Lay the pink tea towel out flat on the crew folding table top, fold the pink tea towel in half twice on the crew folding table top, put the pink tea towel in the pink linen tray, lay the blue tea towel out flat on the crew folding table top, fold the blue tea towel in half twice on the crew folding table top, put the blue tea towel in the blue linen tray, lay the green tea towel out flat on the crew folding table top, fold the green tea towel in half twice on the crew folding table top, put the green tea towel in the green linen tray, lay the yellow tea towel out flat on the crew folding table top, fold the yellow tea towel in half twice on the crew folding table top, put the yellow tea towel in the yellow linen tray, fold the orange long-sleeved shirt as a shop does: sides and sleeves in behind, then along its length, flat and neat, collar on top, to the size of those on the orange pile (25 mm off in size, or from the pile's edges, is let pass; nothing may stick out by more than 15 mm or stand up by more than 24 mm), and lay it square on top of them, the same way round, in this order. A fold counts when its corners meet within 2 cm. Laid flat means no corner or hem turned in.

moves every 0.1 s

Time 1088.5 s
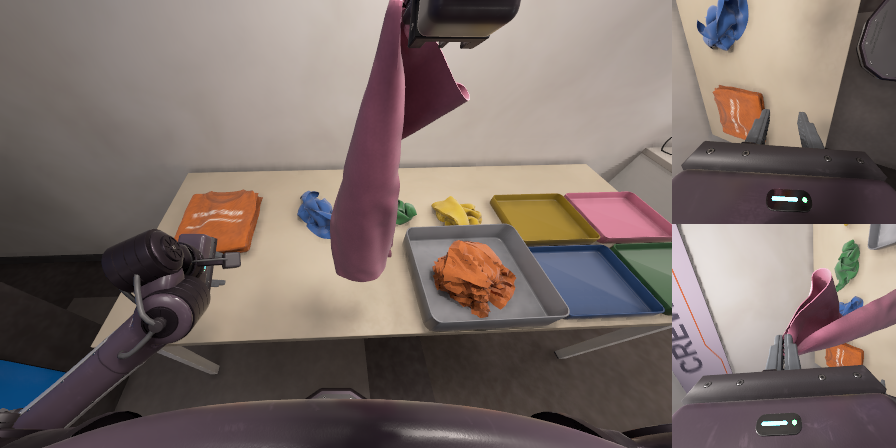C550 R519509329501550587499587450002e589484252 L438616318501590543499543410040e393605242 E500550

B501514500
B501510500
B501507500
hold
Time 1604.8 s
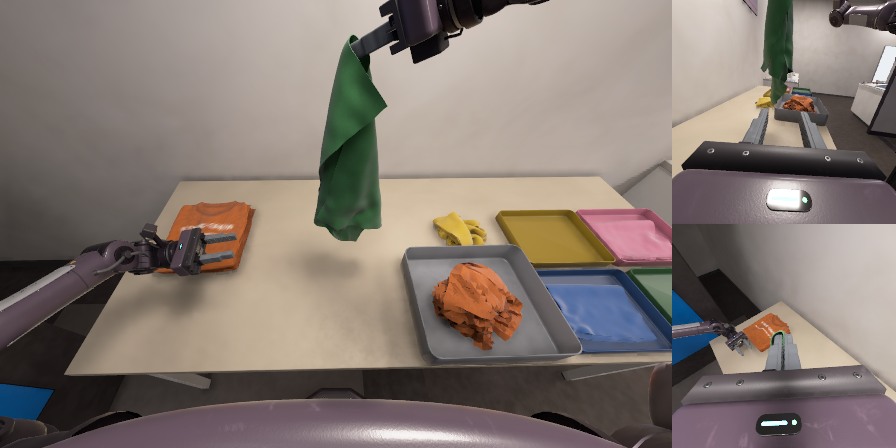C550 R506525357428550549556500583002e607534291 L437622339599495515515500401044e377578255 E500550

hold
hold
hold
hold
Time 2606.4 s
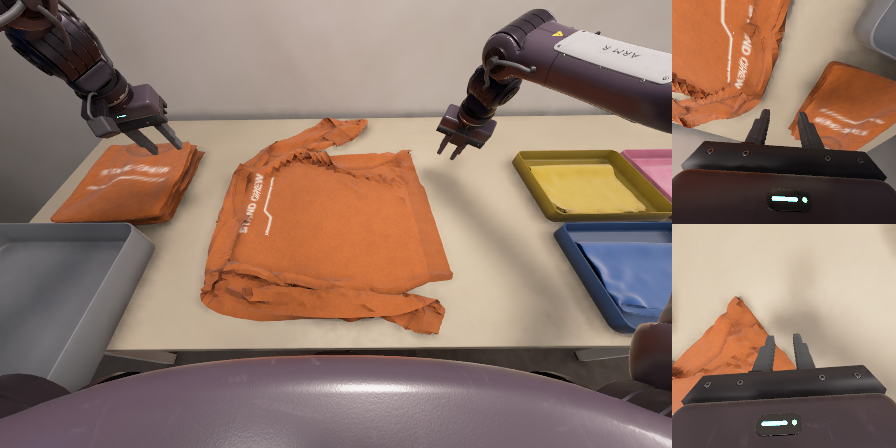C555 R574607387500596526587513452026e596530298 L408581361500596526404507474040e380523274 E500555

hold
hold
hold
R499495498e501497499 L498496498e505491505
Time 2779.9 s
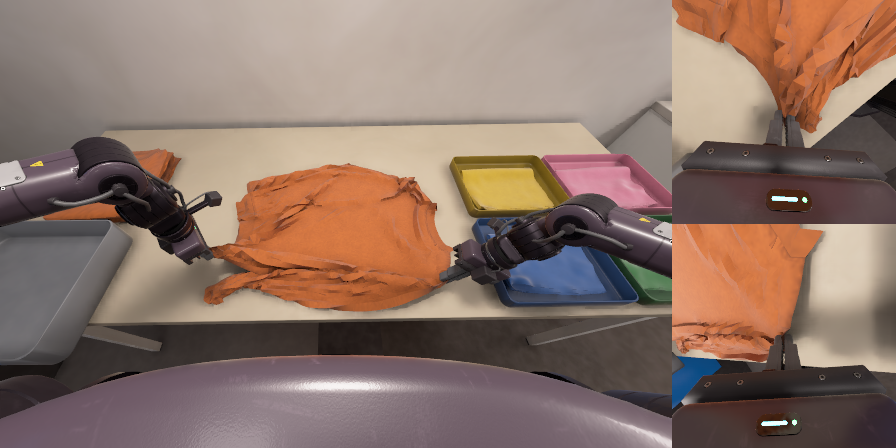C555 R566643311453588500586545475002e627550251 L422628321500600508558507419004e371538265 E500555

L494529500e502512510
L495528500e503511510
L495527500e503511510
L495524500e503510509
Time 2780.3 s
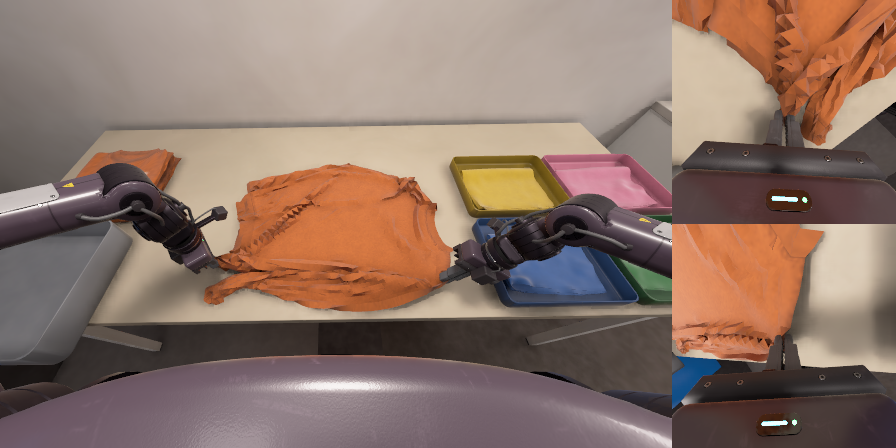C555 R566643311453588500586545475002e627550251 L420642321500600508558507419004e371544266 E500555

L496520500
L497516501
L498513503
L499510502
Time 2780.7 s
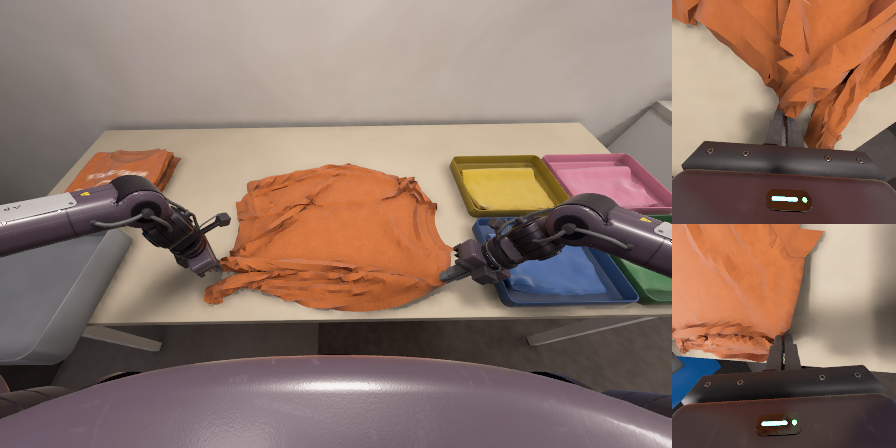C555 R566643311453588500586545475002e627550251 L419648322500600508558507419004e371546268 E500555

L499506501
hold
hold
hold
L499502500500500500519
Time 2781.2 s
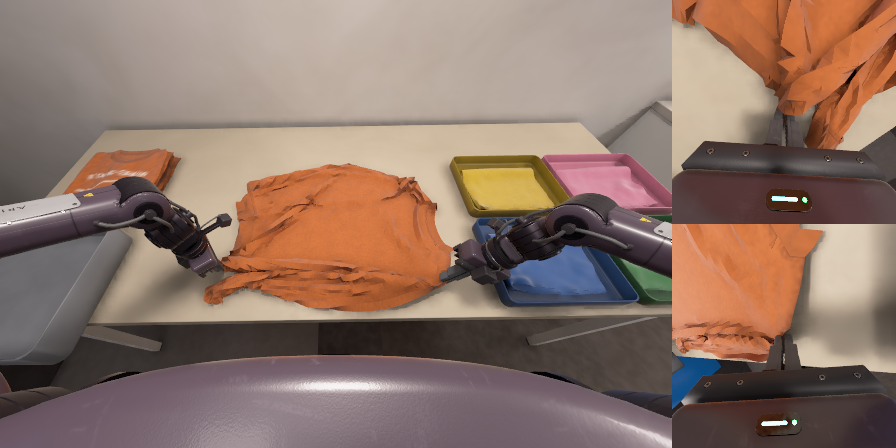C555 R566643311453588500586545475002e627550251 L419649323500600509558507419004e371547269 E500555

hold
hold
L499501499
hold
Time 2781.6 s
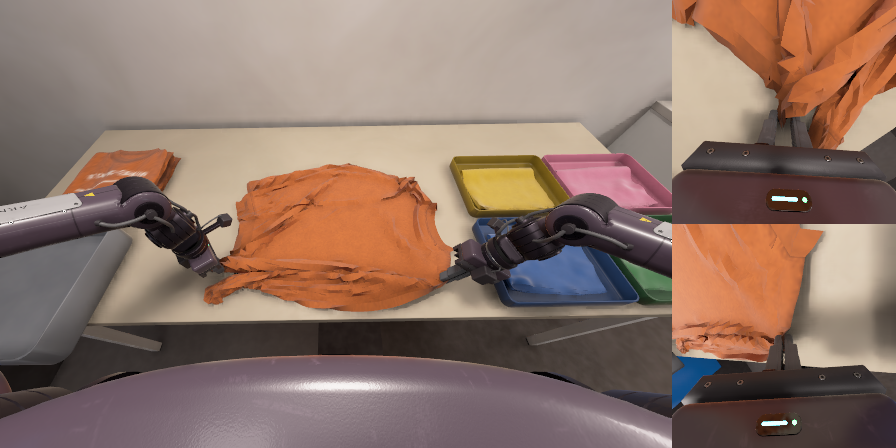C555 R566643311453588500586545475002e627550251 L419649323500600508558507419023e372547269 E500555

hold
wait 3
L499500499
L499497500
L499492500
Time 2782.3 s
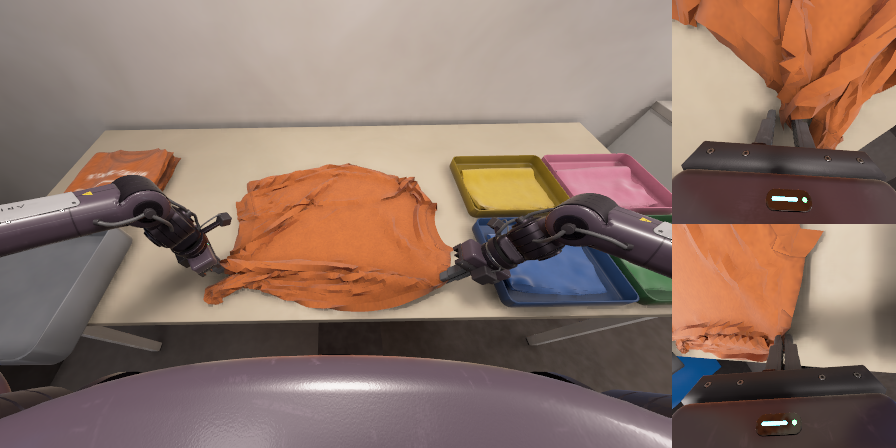C555 R566643311453588500586545475002e627550251 L419648323500600509558507419023e372546269 E500555

L499483500
L499475500
L499471501
L499472501
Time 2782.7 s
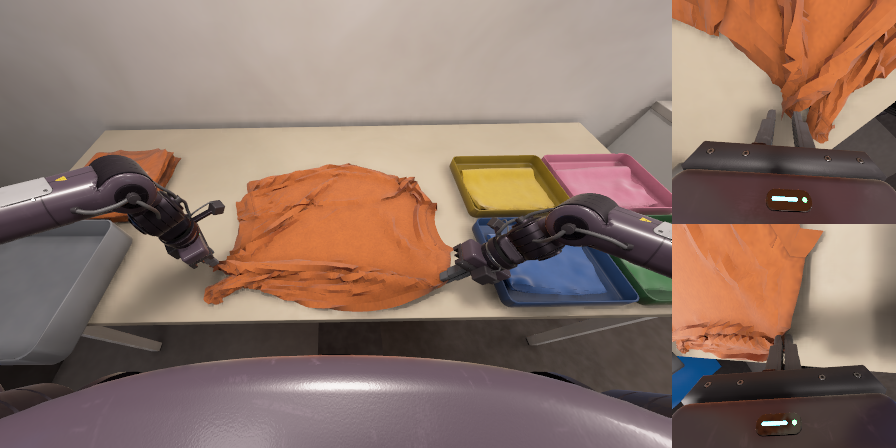C555 R566643311453588500586545475002e627550251 L419636323500600509558507419023e370545266 E500555

L499480500
L499489499
L499496499
hold
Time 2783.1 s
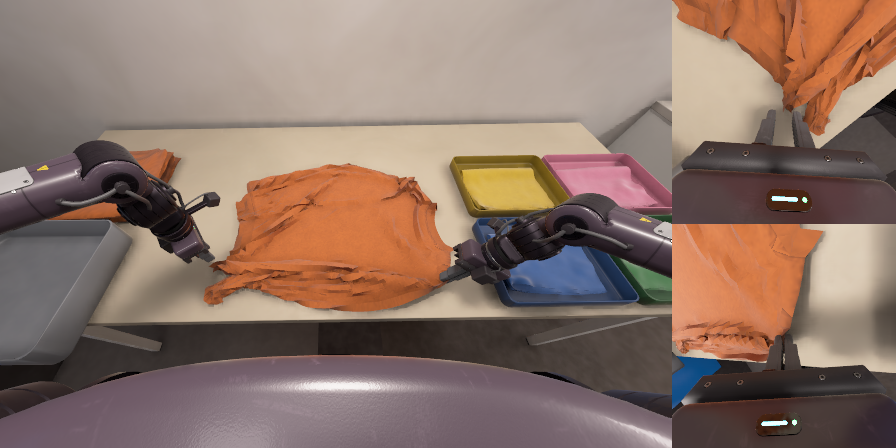C555 R566643311453588500586545475002e627550251 L419631323500600508558507419023e370543264 E500555

L499501499
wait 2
L499501498500503500500
L498501497500506500505
L498501496500510500500
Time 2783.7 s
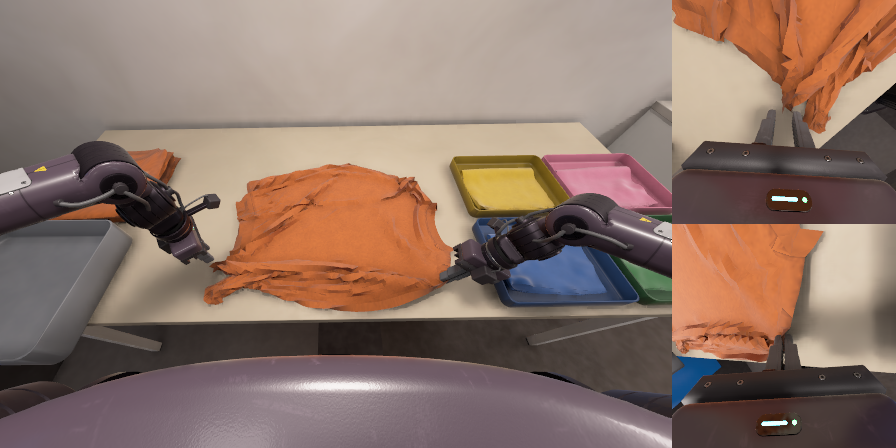C555 R566643311453588500586545475002e627550251 L419631323500600508553507415023e370544264 E500555

L498500495499514501503
L498500494499517501500e502494505
L498500494499519501500e501494503
Re500499497 L498500493499519501500e501496503
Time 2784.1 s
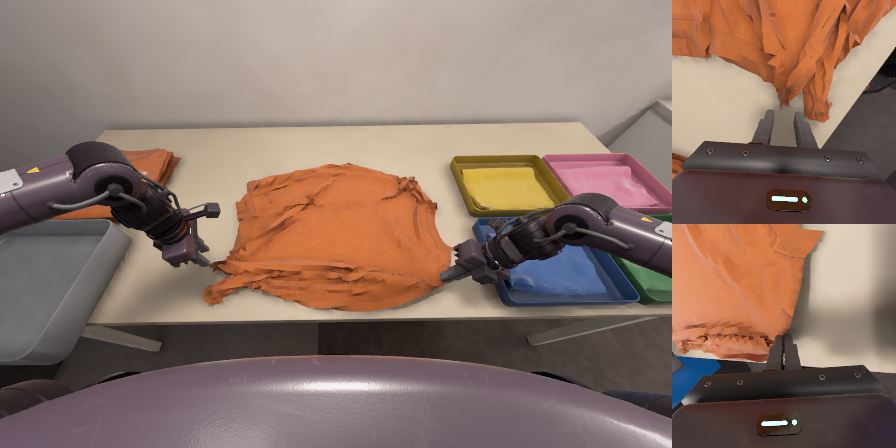C555 R566642311453588500586545475002e627550251 L418630320500600507528506404026e369542262 E500555

L497500493499518501500e501497503
L497501493500518501503e501496503
L497501493499518501504
L498500493499518501500
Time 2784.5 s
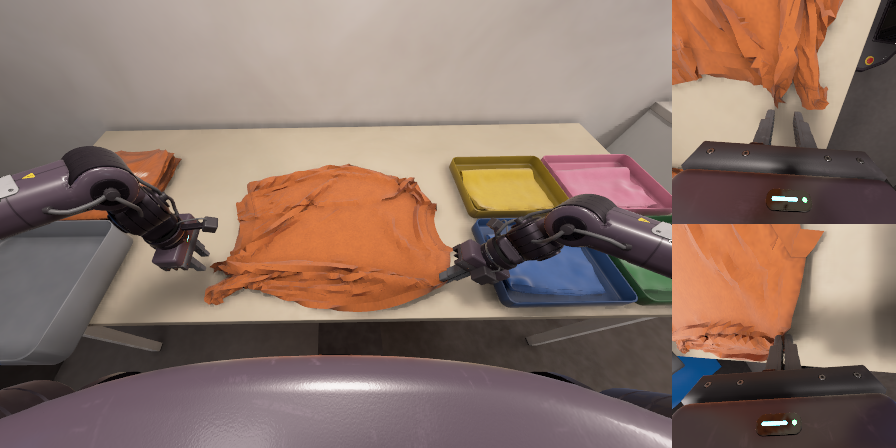C555 R566643311453588500586545475002e627550251 L418631318500600505501505400027e369544261 E500555

L497501494499519501506
L497500494499519501500
L497500493499518501500
L498500493500518501500
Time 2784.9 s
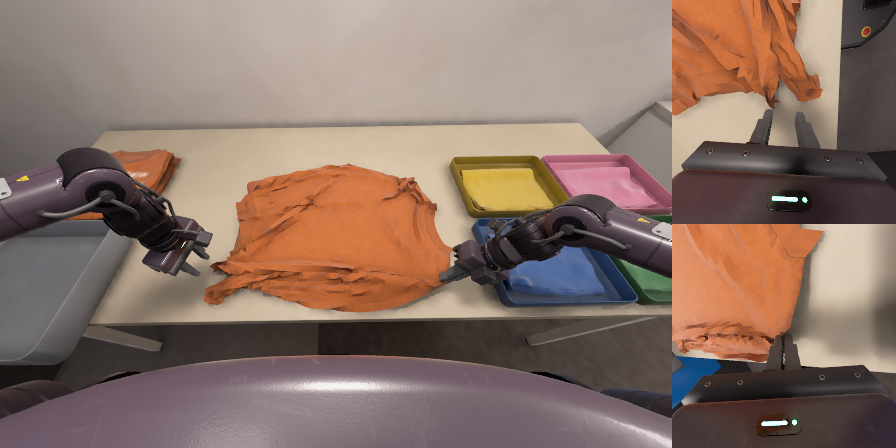C555 R566643311453588500586545475002e627550251 L417631315500600504473504404032e368544259 E500555

L498501494500518500500
L498502495499518500500
L498503495499518501504
L498504495500519501500
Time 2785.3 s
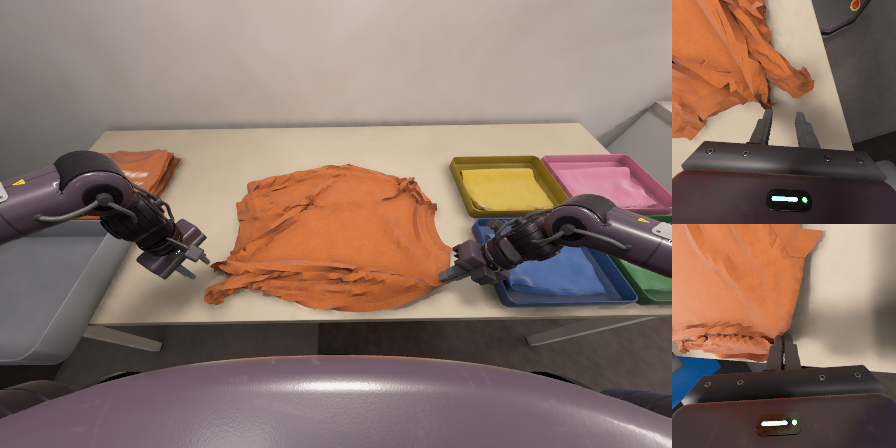C555 R566643311453588500586545475002e627550251 L417631313500600503447503415032e368545258 E500555

L498504495500519500500
L498504495499518500500
L498504495499518500497
L498505495500518500500
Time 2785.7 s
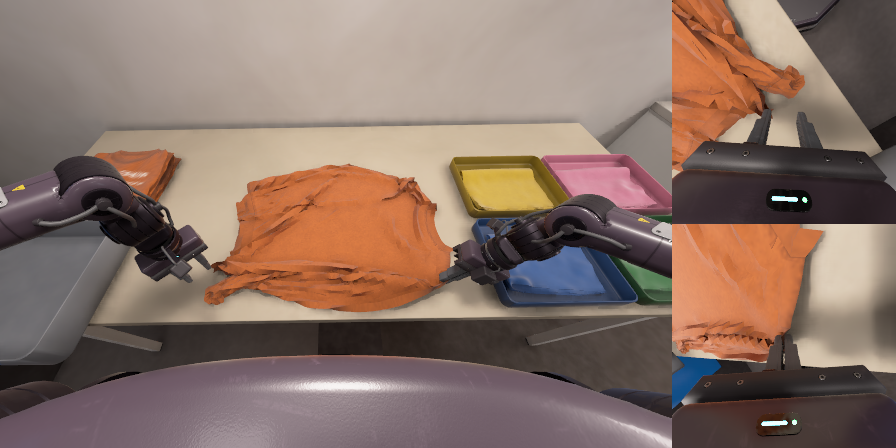C555 R566643311453588500586545475002e627550251 L416632311501600502425502434036e367546257 E500555

L498505495500518500500
L498504495500519500500
L499504495500519500500
L499505495499518500500e503494508
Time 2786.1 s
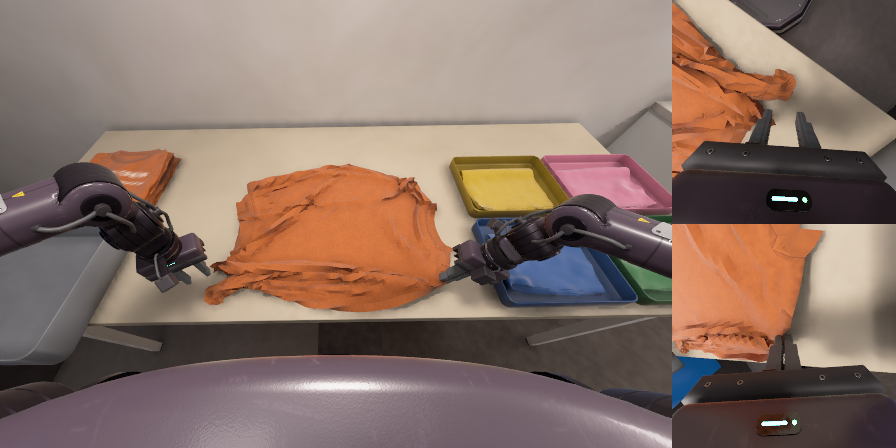C555 R566643311453588500586545475002e627550251 L416634309501600501410501457033e367546255 E500555

L499505495499518500500
L498503496500518500500
L498504495500518500500
L498504495500517500500
